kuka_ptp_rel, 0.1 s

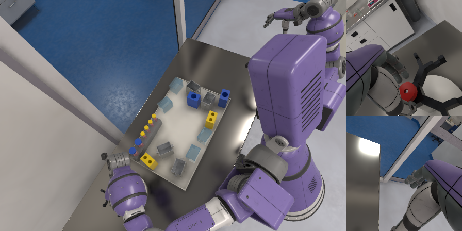R joints 5 65 65 115 71 -106 12, 323 -517 283, 0 -1 -100, 96 -27 0, 96, tips 15 -12 123, 21 106 124, 4 106 125, -12 107 122. L joints 127 73 -112 99 65 -105 129, 428 496 147, 1 0 -100, 27 -96 1, 44, tips 15 -17 124, 24 -77 125, 6 -77 125, -10 -40 66. Torso joints 468. Base. Camera 150 318 1030, 34 -25 -91, -76 -65 -11

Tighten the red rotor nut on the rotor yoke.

L: PTP_REL {A1 -1.98, A2 -2.91, A3 1.41, A4 -6.99, A5 5.71, A6 -2.80, A7 8.63}
